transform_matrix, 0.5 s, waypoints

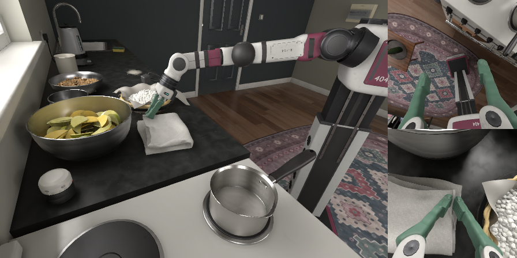R 307 -778 44, 33 -40 -85, -83 -56 -5, 3. L 527 -21 306, 0 0 -100, 0 -100 0, 100. Camera 906 -442 398, -82 -23 -52, -30 95 5
right matrix: 0.456 -0.827 0.328 0.307 -0.725 -0.559 -0.403 -0.778 0.516 -0.054 -0.855 0.044; gripper: 0.003
left matrix: 1.000 0.000 0.000 0.527 0.000 -1.000 0.001 -0.021 0.000 -0.001 -1.000 0.306; gripper: 0.100

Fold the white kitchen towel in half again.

right matrix: 0.455 -0.828 0.328 0.307 -0.725 -0.558 -0.403 -0.778 0.517 -0.054 -0.854 0.044; gripper: 0.046
left matrix: 1.000 0.000 0.001 0.527 0.000 -1.000 0.001 -0.021 0.001 -0.001 -1.000 0.306
